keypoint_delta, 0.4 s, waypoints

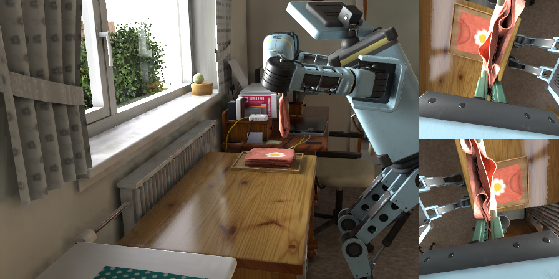R 319 256 1825, -3 99 -13, -97 0 23, 8. L 287 254 1698, 4 99 14, 97 0 -25, 7. Base. Camera 586, -1 25 97, 100 5 0

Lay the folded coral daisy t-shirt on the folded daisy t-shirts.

R504586506497500501506500499 L504586506498500500507500498 B500500500
